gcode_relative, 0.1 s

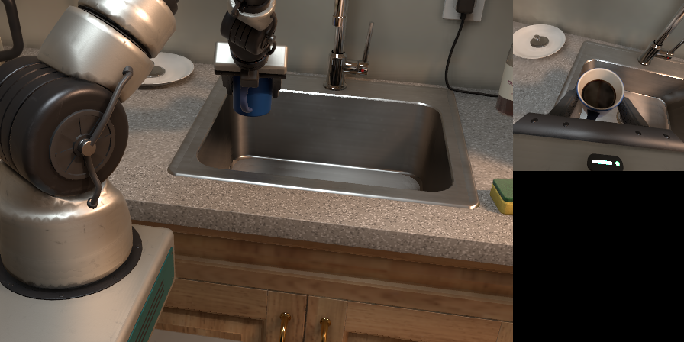R 684 -94 240, 71 8 -70, 10 -100 -1, 78. Camera -523 -283 766, 85 12 -50, 16 -99 3

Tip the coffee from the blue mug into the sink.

G91 G1 X9.3 Y-12.5 Z-17.4 A-0.1 B0.0 C-3.5 S68.4
